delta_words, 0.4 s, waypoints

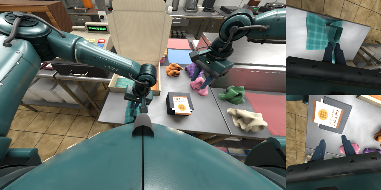R 243 293 299, 0 100 0, -42 0 91, 44. L -46 406 247, -29 96 3, -95 -29 9, 8. Base. Head 0 52. Camera 496, 0 79 62, 100 0 0

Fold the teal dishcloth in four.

R right 34 up 1 away 11 tipaway 0 L right 18 down 21 near 1 tipleft 6 close 4 B500500500 E499499
